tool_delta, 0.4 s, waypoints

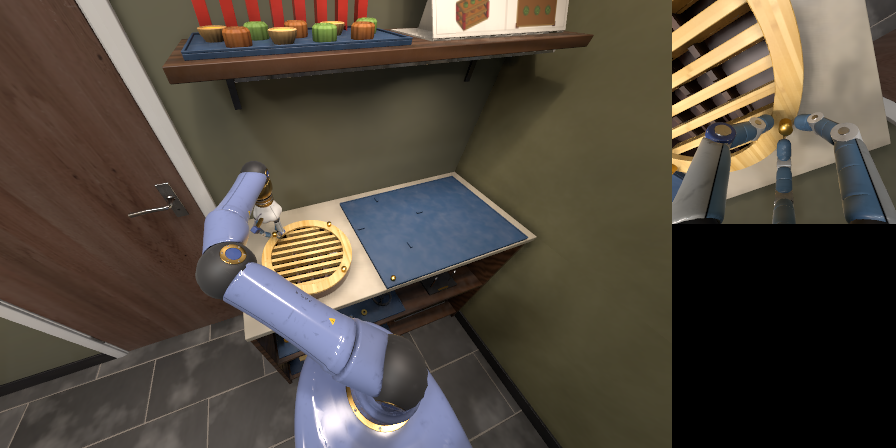R -222 611 535, 1 100 2, -76 0 65, 28, tips 0 -22 147, 19 11 146, -18 11 146. Base. Camera 1531, 0 73 69, 100 0 0

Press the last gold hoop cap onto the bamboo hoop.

R496490478500500500501t500500500i500500500m500501500 B500500500
